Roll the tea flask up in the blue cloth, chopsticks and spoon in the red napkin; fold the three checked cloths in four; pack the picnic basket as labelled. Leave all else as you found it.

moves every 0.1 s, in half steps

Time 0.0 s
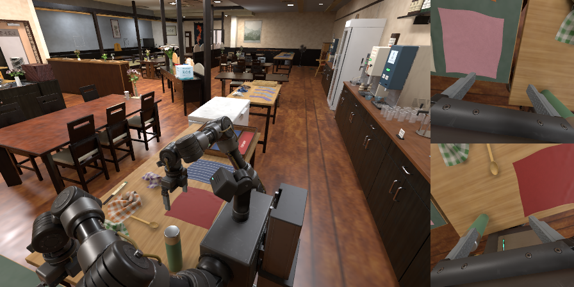C527 R461652423500600500544500590110e506592468 L403659342500600500544500590110e457597309

hold
R500498500 L500498500
R500494500e500494500 L500494500e500494500
R500486500e500486500 L500486500e500486500
R500478500e498478501 L500478500e499478498
R501472502e498472501 L500472500e499472498
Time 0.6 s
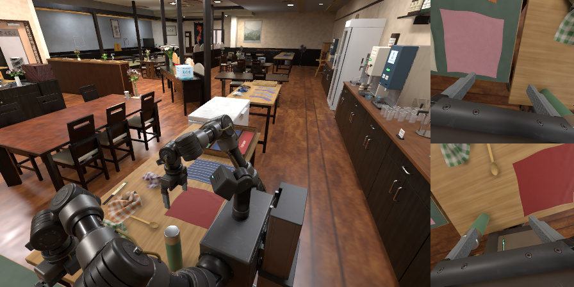C527 R461649422500600500544500590110e506590468 L403657342500600500544500590110e457594309

R501466502e499466503 L501466502e499466498
R500462500e499460503 L501460502e500460500
R500454500e502456499 L502454499e501456502
R500448500e507452493 L502448499e503452505
R502446499e517448489 L500446500e504452507
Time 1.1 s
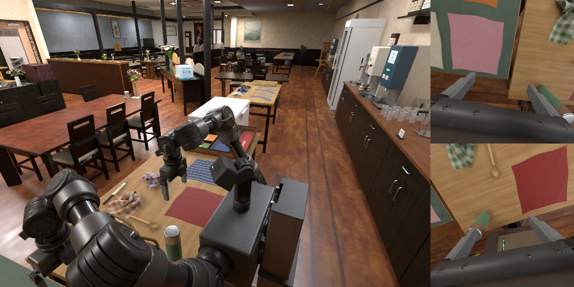C527 R461639423500600500544500590110e507579468 L403646342500600500544500590110e457584309

R502448499e513448491 L500448500e502452506
R501454502e502454499 L500454500e500456500
R500456500e500456500 L501456502e500456500
R498456501e502456499 L498456501e501456502
R500458500e498458501 L500458500e500456500
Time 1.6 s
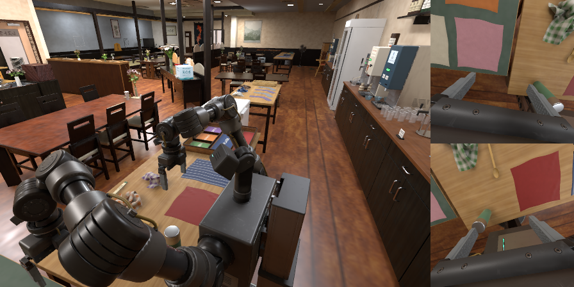C527 R461626423500600500544500590110e509567466 L403634342500600500544500590110e458572310

R503458501e498458501 L500458500e500458500
R500458500e498458501 L501460502e499458498
R500456500e500456500 L500456500e500456500
R500456500e497456502 L500456500e499456498
R500454500e500456500 L500454500e500456500
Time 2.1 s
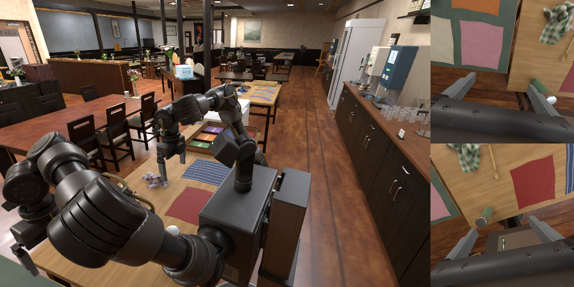C527 R461616422500600500544500590110e508556467 L403624342500600500544500590110e458561310

R500456500e498456501 L501456502e499456498
R500454500e502454499 L501454502e501456502
R501456502e500456500 L500456500e500456500
R501458502e498458501 L500458500e500458500
R500458500e497458502 L500458500e499458498
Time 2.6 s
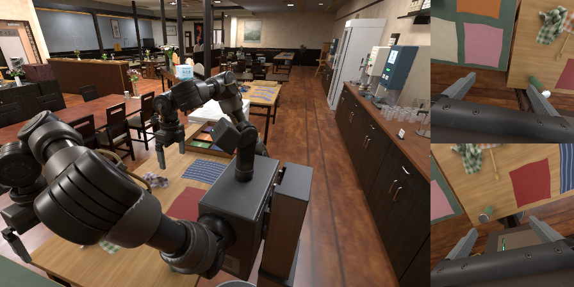C527 R462604423500600500544500590110e508544467 L403611342500600500544500590110e458549310

R500454500e502456499 L500454500e500456500
R500456500e500456500 L500454500e500456500
R500456500e498458501 L502456499e500456500
R500456500e502456499 L503456501e500456500
R500456500e502456499 L500456500e500456500
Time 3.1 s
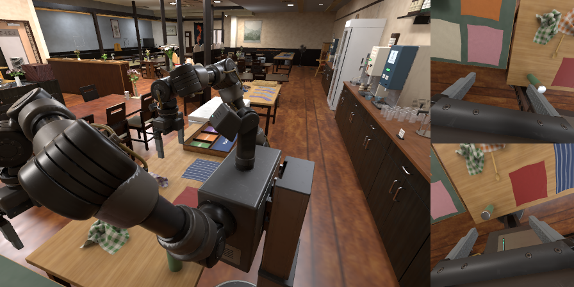C527 R461592423500600500544500590110e508533467 L403600342500600500544500590110e458538310

R502458499e498458501 L500458500e500456500
R501456502e500456500 L500456500e500456500
R501454502e503454498 L501454502e501456502
R500456500e498458501 L501456502e500456500
R500458500e497458502 L500458500e499456498
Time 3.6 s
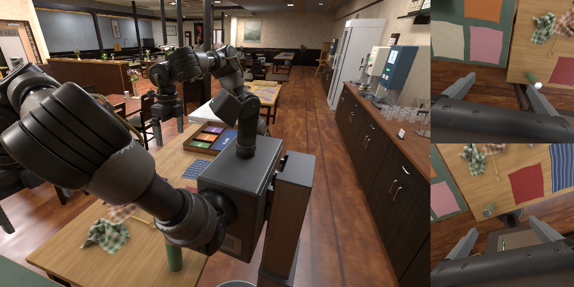C527 R461581423500600500544500590110e508521467 L403588342500600500544500590110e458526310

R500454500e502454499 L500454500e500456500
R500454500e502454499 L500454500e500454500
R502454499e500456500 L500454500e500454500
R501456502e498456501 L500454500e500456500
R501456502e498456501 L501456502e500456500
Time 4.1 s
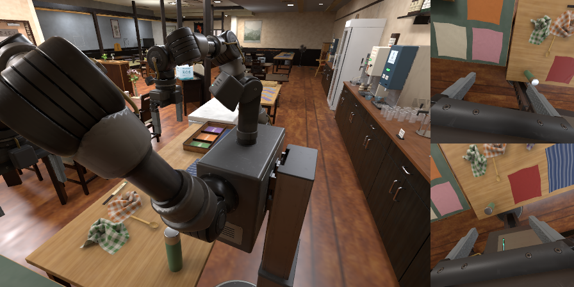C527 R461569422500600500544500590110e508510467 L403577342500600500544500590110e458515310

R500456500e500456500 L501456502e500456500
R500456500e502456499 L500456500e500456500
R500456500e500456500 L500456500e500456500
R500458500e495458503 L500458500e499458498
R500462500e487462509 L500462500e497460495
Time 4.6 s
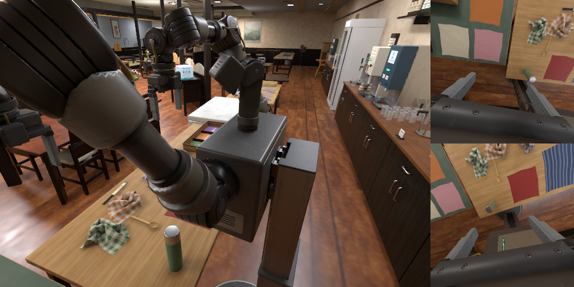C527 R461559422500600500544500590110e508499467 L403567342500600500544500590110e458504310

R501468502e485464513 L500468500e496462491
R499476503e491472508 L500476500e497470492
R500482500e497482502 L500482500e499482498
R500488500e501490497 L500488500e501490502
hold
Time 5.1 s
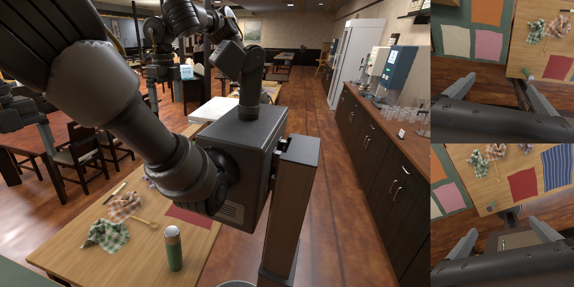C527 R461552423500600500544500590110e506492468 L403560342500600500544500590110e457497309

hold
hold
L501498502
R500492500e500492500 L501492502e500494500
R502478499e500478500 L502478499e500480500
R503462501e502462499 L502460499e501462502
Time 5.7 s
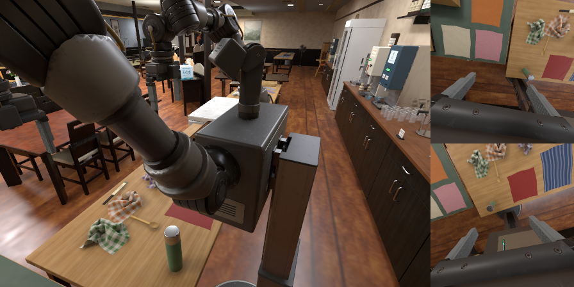C527 R461550422500600500544500590110e506491468 L403558342500600500544500590110e457495309

R503450501e505452494 L502448499e503452505
R501444502e517446489 L501444502e503450508
R500450500e512450492 L501450502e501454504
R500458500e497458502 L501458502e499458498
R500470500e482466512 L500470500e496464491
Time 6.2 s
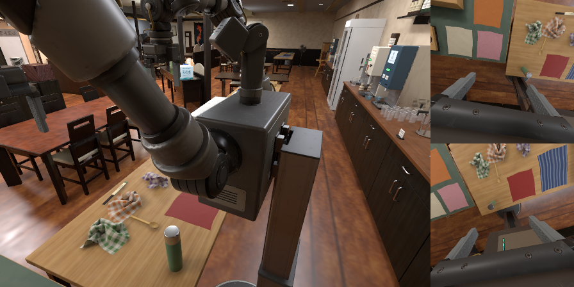C527 R462538422500600500544500590110e508478467 L403545342500600500544500590110e458483310

R498486501e486482512 Le496480491
hold
hold
hold
hold
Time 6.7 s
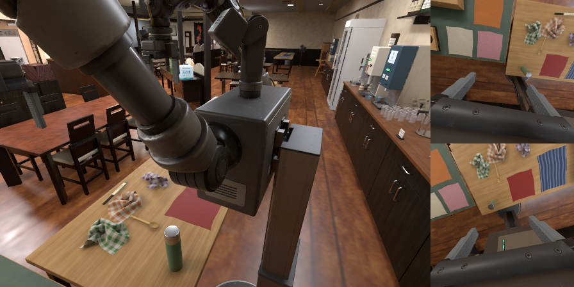C527 R461536423500600500544500590110e506476468 L403544342500600500544500590110e457481309

hold
L498502501500502500500
L492514496501506497500
L485538488504516495500
L479568483507528493500e471528471
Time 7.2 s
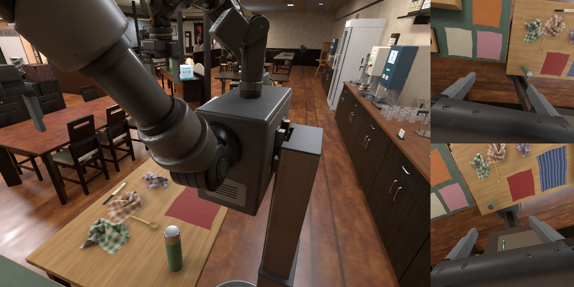C527 R462536423500600500544500590110e506476468 L402547341502600501549498587110e455482307

L475598478512540489500e461540464
L476628475515548487500e451554456
L487652480523556484500e446572445
L504676488533562485500e444588439
L529694497541566486500e448604431
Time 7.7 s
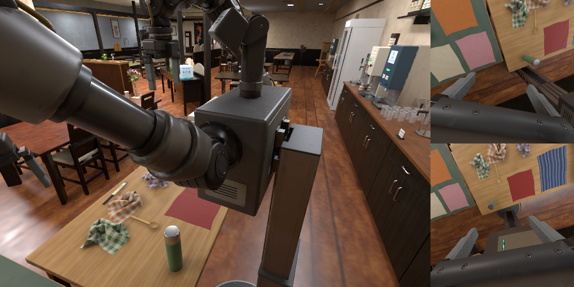C527 R461536423500600500544500590110e506476468 L398581336517597514580478556110e443498295

L558702511554566490500e455618427
L588696530563560493500e467630423
L616678549571552498500e480640424
R503498501 L637654566580540504500e497646427
L648620579583526509500e515646429
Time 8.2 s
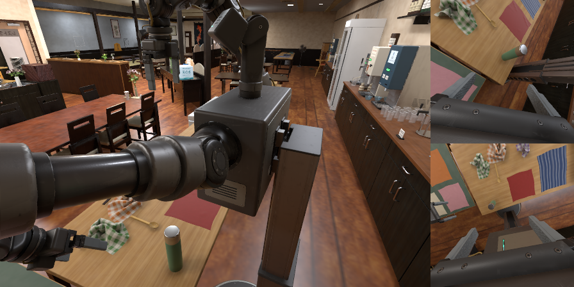C527 R461536422500600500544500590110e506476468 L421629345537577551592461492110e435531277

L649584587581510513500e531644438
L636550589574496517500e543636446
L619522586568484519500e553624454
L595498576557474519500
L572486563546468517500
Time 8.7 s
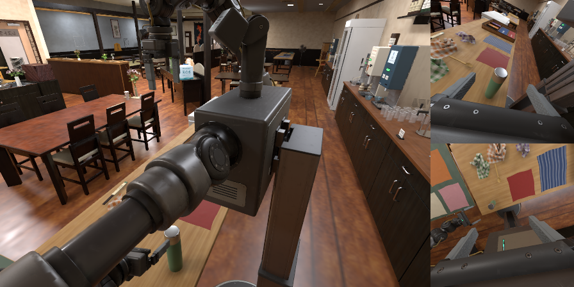C527 R461536422500600500544500590110e506476468 L453641367525537589597487479110e446564264

L551480550536464514500
L534480535525466512500
L520482523516472509500
L512488514511478505500e533534495
L506492508506486501500e519520497
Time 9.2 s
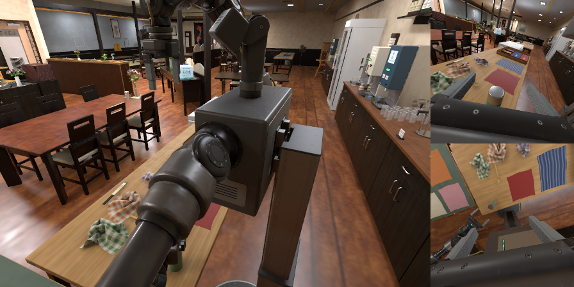C527 R462536422500600500544500590110e506476468 L462637375496519598600500504110e459580260

L502496506503494501500e509510499
hold
L500500500
hold
hold
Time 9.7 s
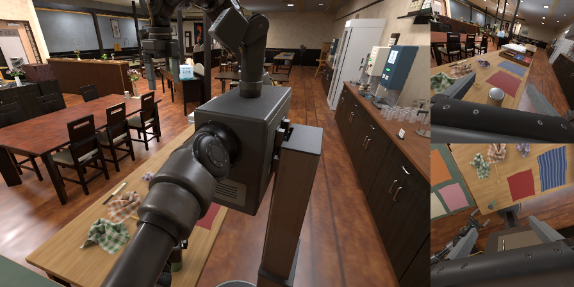C527 R461536422500600500544500590110e506476468 L462637376494517598600500506110e461581260

L501516502
L501536504
L500558507500498500500
L501574509
L501584509
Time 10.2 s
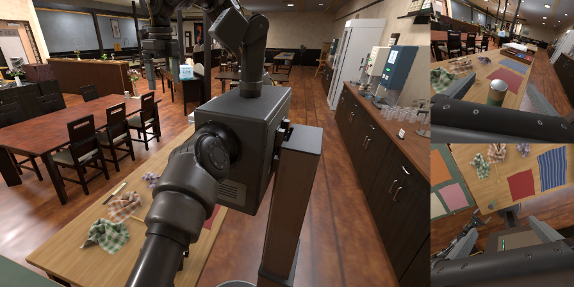C527 R461536422500600500544500590110e506476469 L462650377493517598600500507110e467592261

L500586507
L501586509
L501582512
L500576517
L499570520
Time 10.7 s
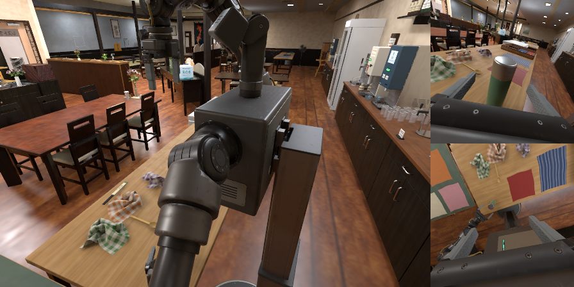C527 R461536422500600500544500590110e506476468 L462671380493517598600500507110e475609267

L497560528
L497552538
L496544541
L497536538
L499524534
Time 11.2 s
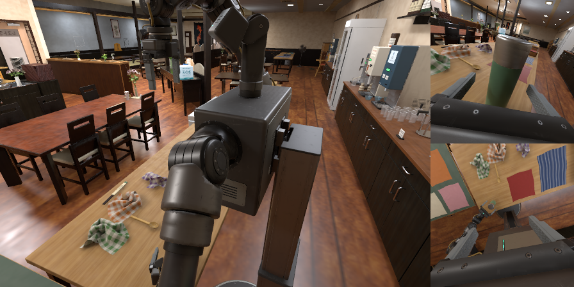C527 R461536423500600500544500590110e506476468 L461682390493517598600500507110e478622277

L500516532
L499510523
L500508517
L498504508
hold
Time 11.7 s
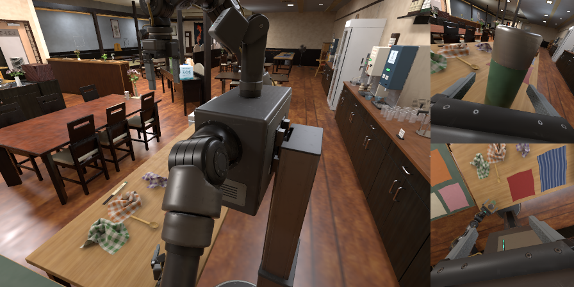C527 R461536423500600500544500590110e506476468 L461685394493517598600500507110e478627281

hold
L500500500500500500484
hold
hold
hold
L500500500500500500484
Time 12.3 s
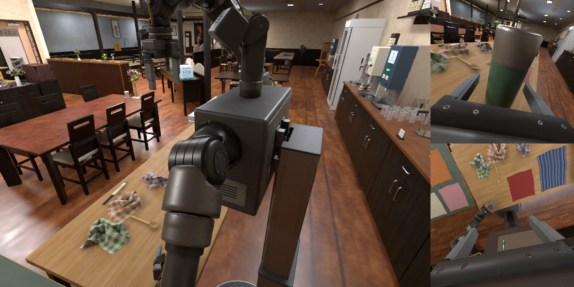C527 R461536423500600500544500590110e506476468 L461685394493517598600500507094e478627281

hold
hold
hold
L500498500500500500484
hold
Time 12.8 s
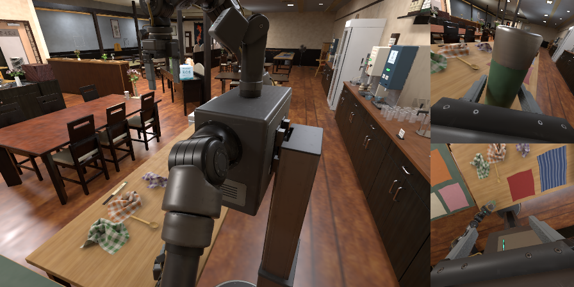C527 R461536423500600500544500590110e506476468 L461685394493517598600500507062e478627281

hold
L501500502
L501500502500500500493
hold
L500500500500500500490
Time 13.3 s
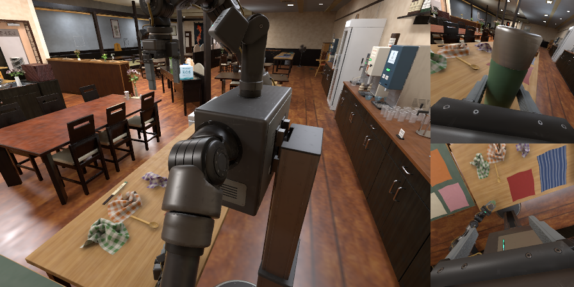C527 R461536422500600500544500590110e506476468 L461685394493517598600500507057e478627281

hold
L500500500500500500490
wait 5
L500492500
L500484500
L500470500
L500464500498500501500
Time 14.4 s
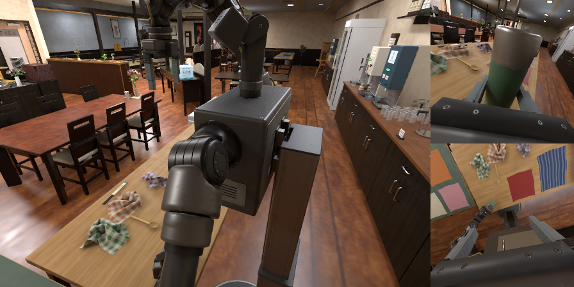C527 R461536423500600500544500590110e506476468 L461682394493518598600500507057e478625280

L498468504494500502500
L498478511488500501500
L495492518480500499500
L493504522472500497500
L493510522467502498500
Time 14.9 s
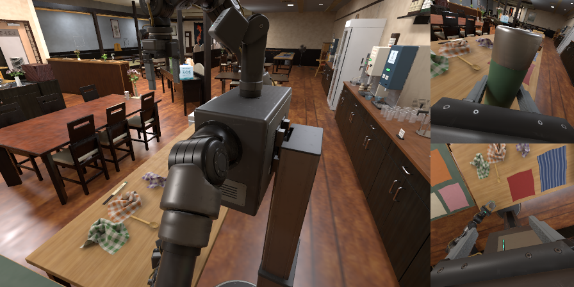C527 R461536422500600500544500590110e506476468 L460679397493532594600500507057e474623278

L495510521467502498500
L495508521468502500500
L495508521468500500500
L492508520468500500500
L494510519467500498500
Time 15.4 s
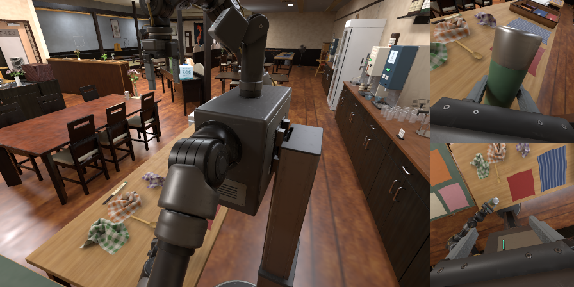C527 R461536422500600500544500590110e506476468 L458681402494556582600501506057e468627284

L492510520467502498500
L492508520467502498500
L492506520467502498500
L494506519466500499500
L495506518467500498500
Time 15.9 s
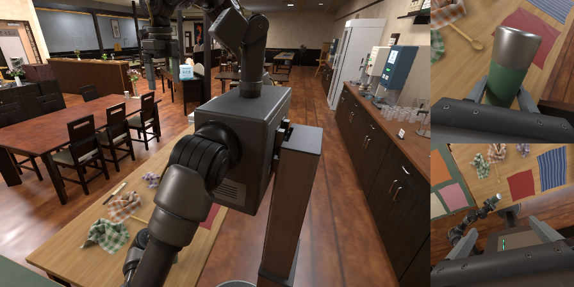C527 R461536422500600500544500590110e506476468 L456684407496580560600501505057e453633300

L494506519467502498500
L492508517467502498500
L492508517466502499500e398480656
L494508519464502498500e401460664
L494506519463502499500e399430668
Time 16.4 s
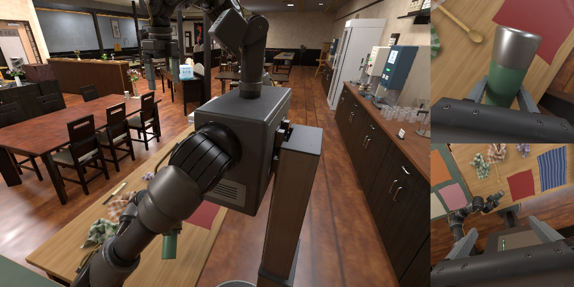C527 R461536423500600500544500590110e506476468 L454687412498594535600501504057e429630333

L494504516463500499500e412408662
L492504513463500499500e434408649
L492504513463500499500e460416636
L492502513464500498500e481428624
L493500514466500499500e497438613
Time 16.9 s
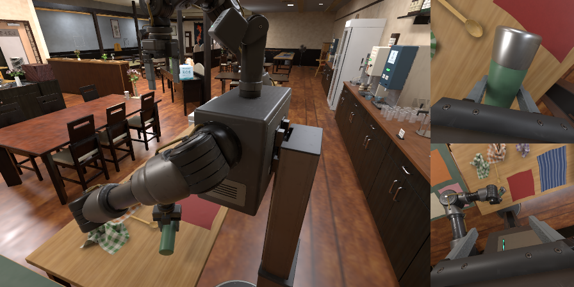C527 R461536423500600500544500590110e506476468 L452688416499600507600501504057e414609369

L495500513466500499500e509448603
L496498512472500497500e515458582
L497498509480500499500e512472557
L499498506490500500500e509486530
Le503494512
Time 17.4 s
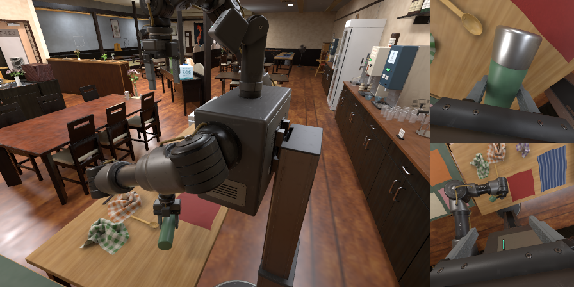C527 R461536423500600500544500590110e506476468 L451689419500599483600501503057e416601387

hold
hold
hold
L500496500
R500502500
